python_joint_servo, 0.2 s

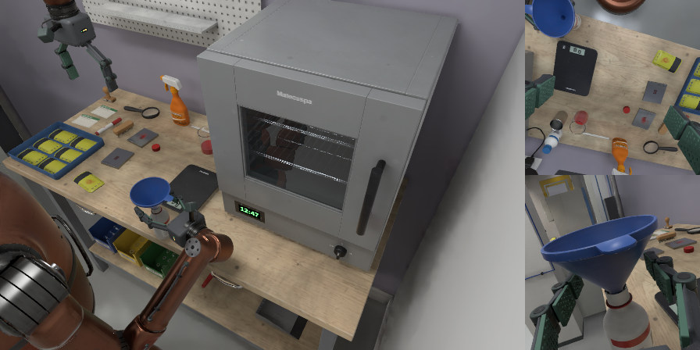R joints 3 2 21 128 97 -97 -51, 430 -112 148, 18 98 0, 98 -18 0, 86. L joints 131 50 -98 75 -49 98 -131, 507 63 464, 0 0 -100, 0 100 0, 138. Torso joints 455. Camera -12 -759 933, 62 36 -70, 48 -88 -3
right.servo_j([0.054, 0.032, 0.365, 2.226, 1.699, -1.688, -0.882])
right.gripper.move(0.086)
left.servo_j([2.283, 0.874, -1.715, 1.304, -0.858, 1.715, -2.295])
left.gripper.move(0.138)
torso.move(0.455)

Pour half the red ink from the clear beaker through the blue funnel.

right.servo_j([0.051, 0.046, 0.384, 2.222, 1.723, -1.696, -0.883])
left.servo_j([2.264, 0.883, -1.718, 1.307, -0.849, 1.690, -2.263])
left.gripper.move(0.104)
